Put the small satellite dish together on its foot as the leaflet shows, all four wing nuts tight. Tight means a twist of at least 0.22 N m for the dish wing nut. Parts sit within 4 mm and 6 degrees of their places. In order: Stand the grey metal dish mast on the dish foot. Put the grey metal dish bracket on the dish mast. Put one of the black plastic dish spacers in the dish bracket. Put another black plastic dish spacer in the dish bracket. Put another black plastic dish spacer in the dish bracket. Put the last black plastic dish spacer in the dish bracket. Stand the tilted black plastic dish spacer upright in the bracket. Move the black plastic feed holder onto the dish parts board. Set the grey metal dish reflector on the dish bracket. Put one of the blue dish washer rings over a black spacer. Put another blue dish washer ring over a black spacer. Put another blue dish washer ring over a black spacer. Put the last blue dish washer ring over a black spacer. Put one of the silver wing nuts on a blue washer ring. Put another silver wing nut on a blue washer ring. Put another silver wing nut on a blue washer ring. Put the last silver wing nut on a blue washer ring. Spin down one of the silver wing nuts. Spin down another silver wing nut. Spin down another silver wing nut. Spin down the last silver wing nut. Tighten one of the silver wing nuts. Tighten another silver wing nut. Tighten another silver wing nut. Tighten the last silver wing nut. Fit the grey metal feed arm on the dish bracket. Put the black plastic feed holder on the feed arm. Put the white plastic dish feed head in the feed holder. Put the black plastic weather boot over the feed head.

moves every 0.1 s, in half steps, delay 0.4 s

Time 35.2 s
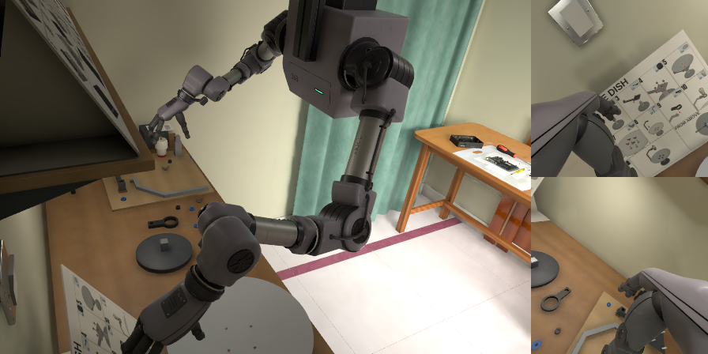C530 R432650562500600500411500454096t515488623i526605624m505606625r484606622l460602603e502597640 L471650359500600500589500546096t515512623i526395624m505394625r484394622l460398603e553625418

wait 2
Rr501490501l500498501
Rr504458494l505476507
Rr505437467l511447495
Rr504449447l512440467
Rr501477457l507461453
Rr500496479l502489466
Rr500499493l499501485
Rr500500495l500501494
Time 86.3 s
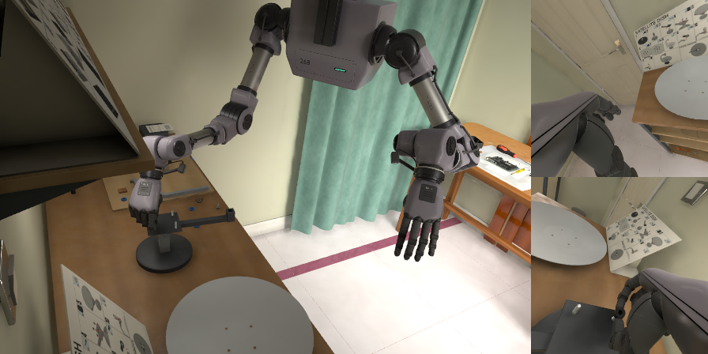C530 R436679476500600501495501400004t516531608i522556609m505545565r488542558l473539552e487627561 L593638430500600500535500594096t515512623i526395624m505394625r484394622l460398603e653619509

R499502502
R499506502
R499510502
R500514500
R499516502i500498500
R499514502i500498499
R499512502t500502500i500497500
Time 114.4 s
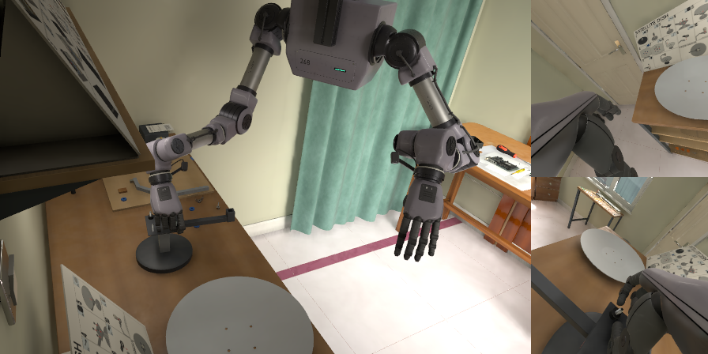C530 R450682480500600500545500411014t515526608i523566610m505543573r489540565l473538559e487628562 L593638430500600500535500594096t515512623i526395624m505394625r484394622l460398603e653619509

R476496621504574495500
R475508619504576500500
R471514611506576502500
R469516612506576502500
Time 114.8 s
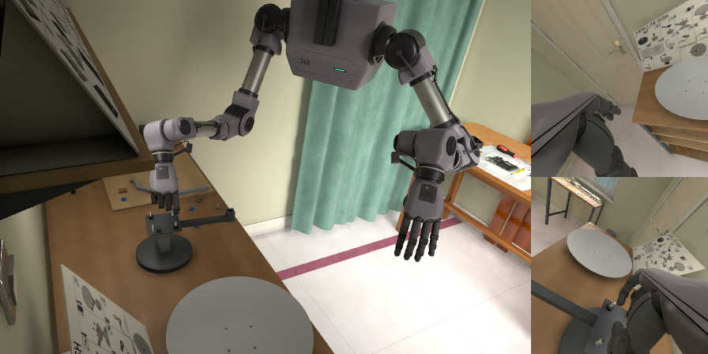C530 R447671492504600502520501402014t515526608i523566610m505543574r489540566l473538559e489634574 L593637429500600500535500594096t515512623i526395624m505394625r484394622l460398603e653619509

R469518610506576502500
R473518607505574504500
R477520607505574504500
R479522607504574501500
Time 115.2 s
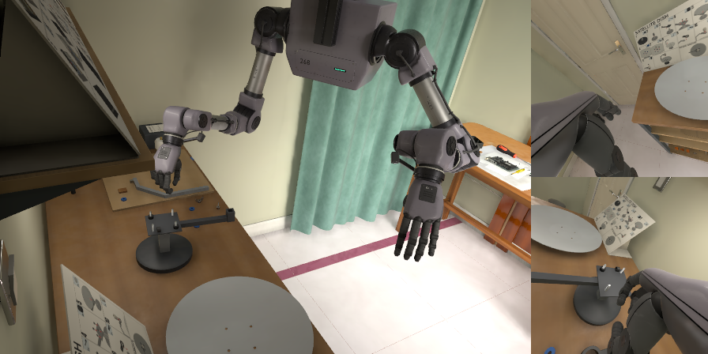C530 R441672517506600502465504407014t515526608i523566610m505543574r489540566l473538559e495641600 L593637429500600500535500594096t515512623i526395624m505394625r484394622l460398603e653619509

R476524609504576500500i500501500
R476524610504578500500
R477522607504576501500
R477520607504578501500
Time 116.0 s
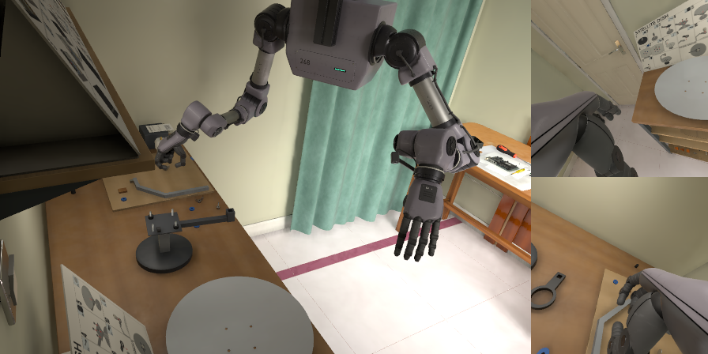C530 R431680563507600499401507491014t515526608i523567610m505543574r489540566l473538559e500637633 L593638430500600500535500594096t515512623i526395624m505394625r484394622l460398603e653619509

R479526597506576500500
R475524595504576500500
R476522593504576501500
R478522588506574502500
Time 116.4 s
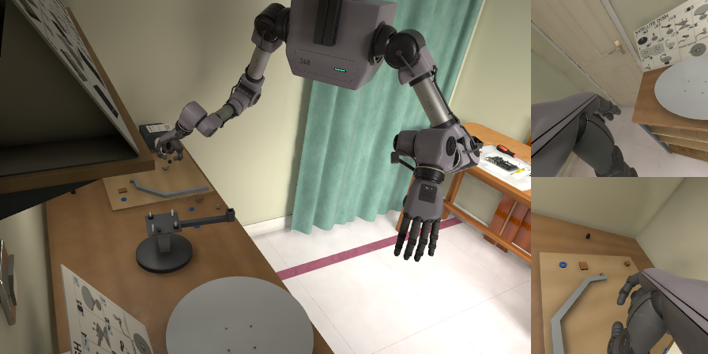C530 R426684585506600497412507546014t515526608i523567610m505543574r489540566l473538559e493631643 L593638430500600500535500594096t515512623i526395624m505394625r484394622l460398603e653619509

R482524583506574500500
R483524579506576500500
R483528575506574502500
R484538565504570501500
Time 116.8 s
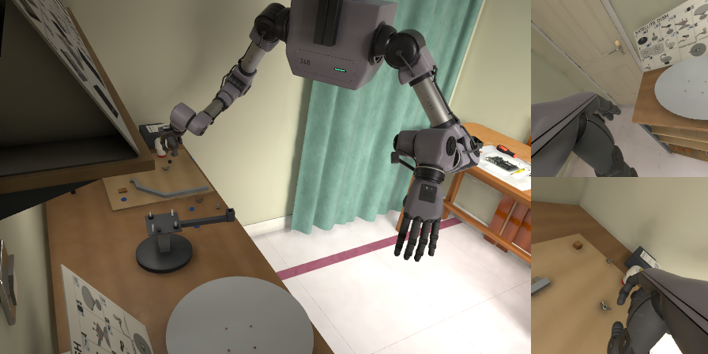C530 R421690608503600497457504590014t515526608i523567610m505543574r489540566l473538559e479621650 L593638430500600500535500594096t515512623i526395624m505394625r484394622l460398603e653619509

R489544547502556501500
R495550524502532501500
R502544507
R504524500
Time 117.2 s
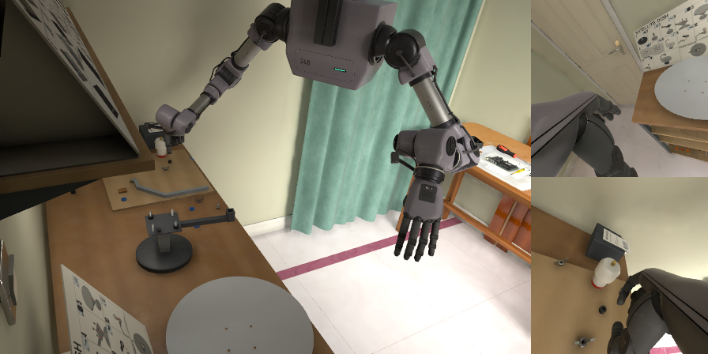C530 R418695623501600499504501600014t515526608i523567610m505543574r489540566l473538559e472617651 L593638430500600500535500594096t515512623i526395624m505394625r484394622l460398603e653619509

hold
hold
R500500500500500500500
R501506498
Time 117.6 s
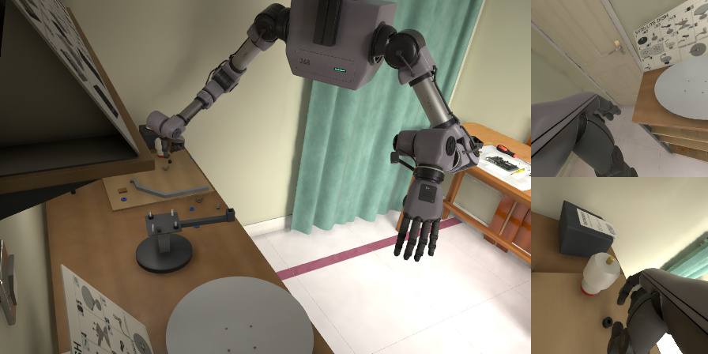C530 R417705629500600500531500595014t515526608i523567610m505543574r489540566l473538559e471621644 L593638429500600500535500594096t515512623i526395624m505394625r484394622l460398603e653620509

R500520496
R500532494
R502534494
R501526498
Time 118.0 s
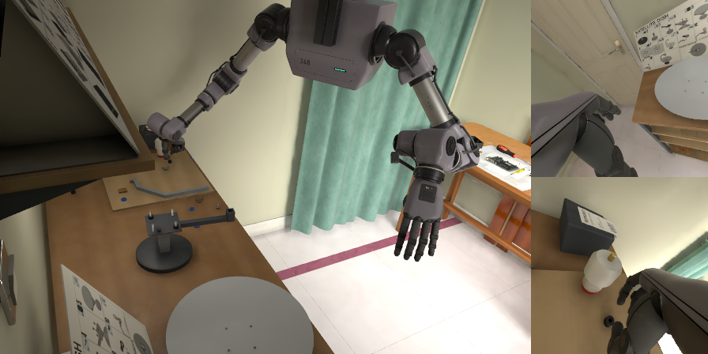C530 R417705629500600500530500595014t515526608i523567610m505543574r489540566l473538559e472621643 L593638430500600500535500594096t515512623i526395624m505394625r484394622l460398603e653619509

R500512500
R500504500
hold
Ri500500501
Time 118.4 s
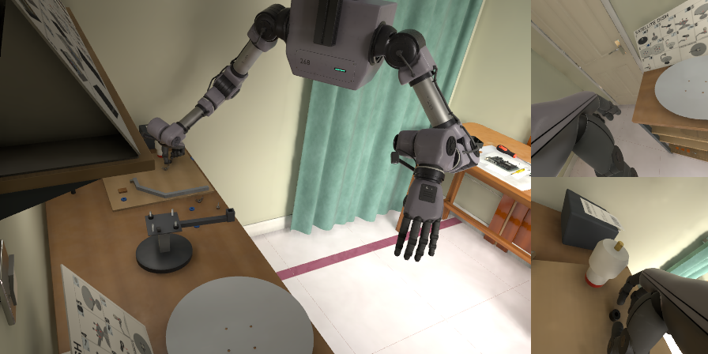C530 R417711628501600500530500595014t515526608i523567610m505543574r489540566l473538559e473625638 L593637429500600500535500594096t515512623i526395624m505394625r484394622l460398603e653619509

Rt501502501i500498501
Rt500505501i499496501
Ri499495500
Rt500503500i500495500
Ri499495500
Rt500501500i499495500
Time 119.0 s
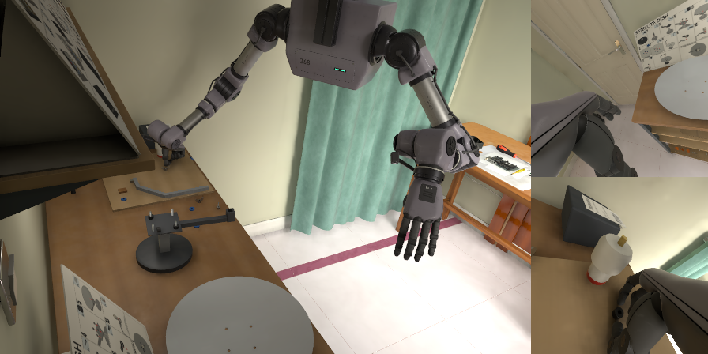C530 R417712629500600500530500595013t515527608i523567609m505543574r489540566l473538559e474626637 L593638430500600500535500594096t515512623i526395624m505394625r484394622l460398603e653619509

R502500501t500502500i500495500
Rt500501500i500498500
Rt500501499i500499499
Rt501502498i500498498m500500497r500500497l500500497
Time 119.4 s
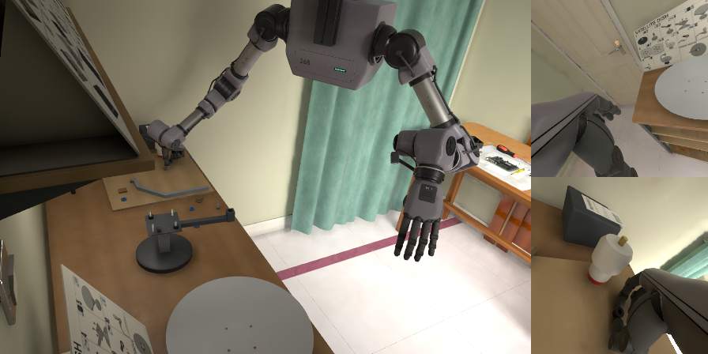C530 R417712628500600500530500595006t515531608i522560609m505543574r489540566l473538559e474626637 L593638430500600500535500594096t515512623i526395624m505394625r484394622l460398603e653619509

hold
R501490496500496500500t501504499i500496499m500500497r500500497
R502464488500488500500t500504500m500500497r500500497l500500498
R506444468502472501500m500500497l500500498
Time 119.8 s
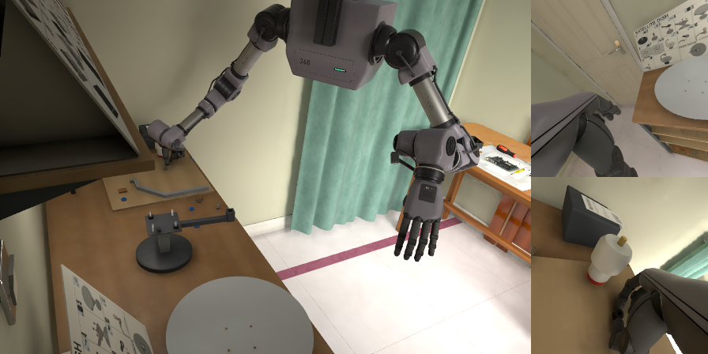C530 R417712629500600500530500595004t515531608i522558609m505543574r489540566l473538559e474626637 L593638430500600500535500594096t515512623i526395624m505394625r484394622l460398603e653619509

R514440435500448500500m500500497r500500497l500500498
R522440401501430498500m500500497r500501498l500501498
R527444388501424498500
R528448385498426499500
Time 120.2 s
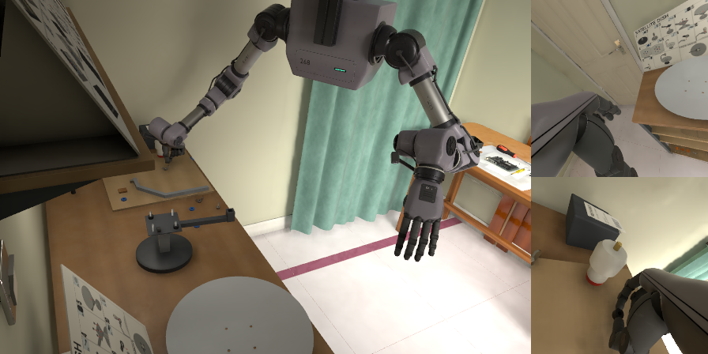C530 R417707627500600500524500597003t515532608i522557610m505543569r489540561l473538556e474625640 L593637430500600500535500594096t515512623i526395624m505394625r484394622l460398603e653619509

R527450382497426501500m500501499r500501499l500501499
R528450380497426501500
R527448376500424500500
R526448379500424500500
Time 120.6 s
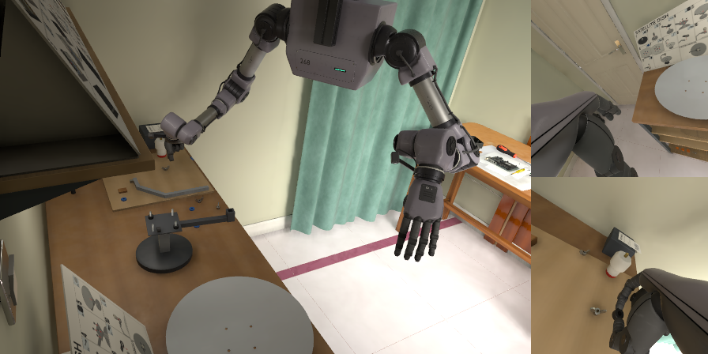C530 R422695606501600500474500596003t515532608i522557610m505543566r488541559l473539553e482628640 L593638429500600500535500594096t515512623i526395624m505394625r484394622l460398603e653620509

R525452381499426502500
R527454382499426502500
R530456387500430500500
R524458402497438501500
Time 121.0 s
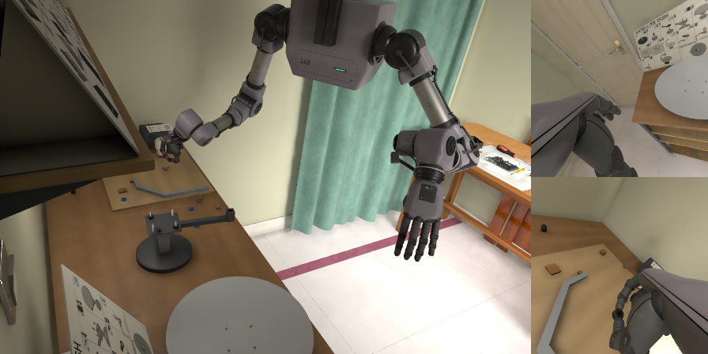C530 R427684581501600500427500569004t515532608i522557610m505544565r488542558l472540553e496637629 L593637429501600500535500594096t515512623i526395624m505394625r484394622l460398603e653620509

R517466425497452501500
R510478450499470502500
R504488474500486500500
R500496494498496499500
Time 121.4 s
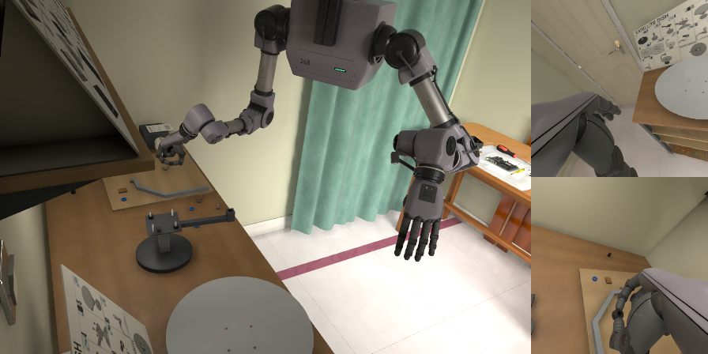C530 R433674556500600501403500522004t515532608i522557610m505544565r488542558l472540553e507642614 L593637429501600500535500594096t515512623i526395624m505394625r484394622l460398603e653620509

R499500502
hold
B502502500
B508508500
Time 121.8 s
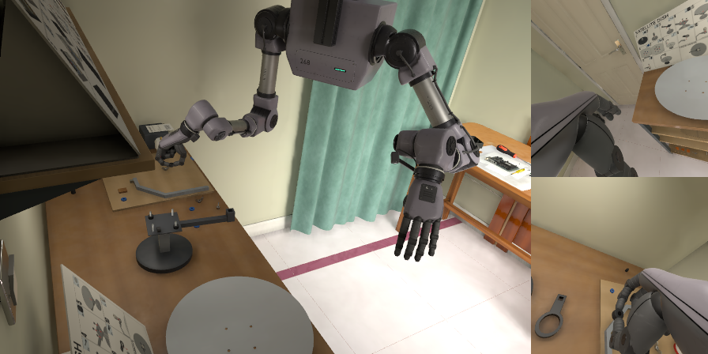C530 R434669547500600500400500503004t515532608i522557610m505544565r488542558l472540553e511642606 L593637429500600500535500594096t515512623i526395624m505394625r484394622l460398603e653619509

B517517499
B526527499
B534536499
B539541499
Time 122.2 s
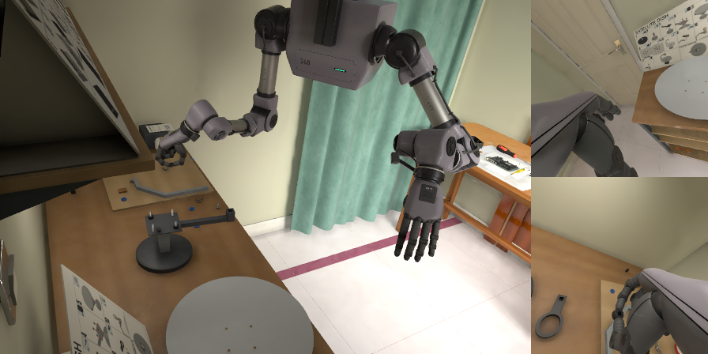C530 R435670547500600500400500503004t515532608i522557610m505544565r488542558l472540553e511642607 L593638429500600500535500594096t515512623i526395624m505394625r484394622l460398603e653619509

R501500498 B543544499
B542543498
B539540498
B533534499
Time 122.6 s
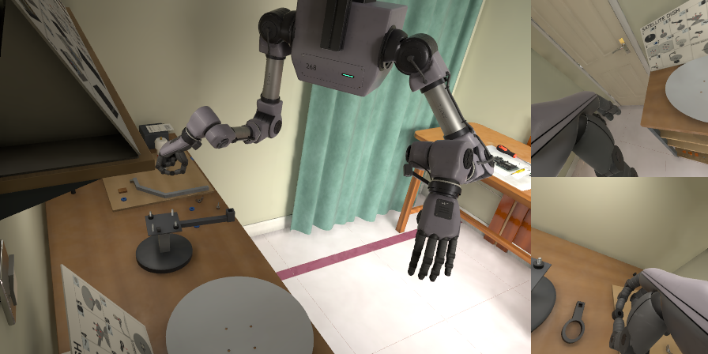C530 R439670531500600500400500504004t515532608i522557610m505544565r488542558l472540553e514642593 L597638412500600500535500594096t515512623i526395624m505394625r484394622l460398603e656619495

B525526500
B516517500
hold
hold
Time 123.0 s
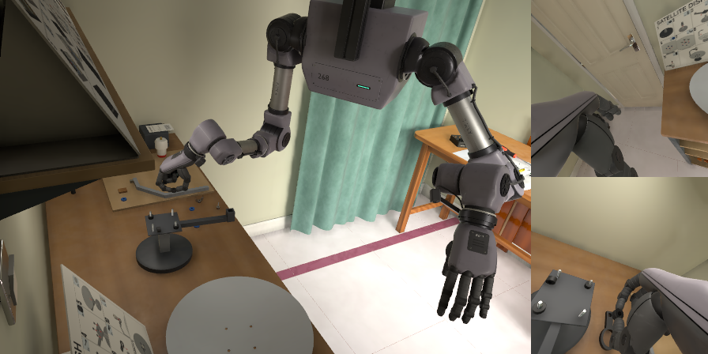C530 R445669504500600500400500504004t515532608i522557610m505544565r488542558l472540553e522642563 L603637385500600500536500593096t515512623i526395624m505394625r484394622l460398603e663619464

hold
hold
hold
hold
